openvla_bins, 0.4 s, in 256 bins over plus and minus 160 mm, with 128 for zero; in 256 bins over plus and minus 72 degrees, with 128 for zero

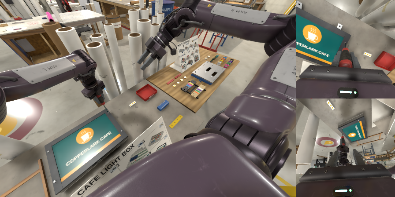R -32 -168 486, -67 62 40, 32 73 -60, 47. L -296 8 614, 0 63 78, 45 -69 56, 29. Base. Head -32 50. Camera 1578, 0 -63 -77

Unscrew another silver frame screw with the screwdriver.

128 128 128 128 128 128 108 128 129 128 127 178 190 1 128 128 128 128 128
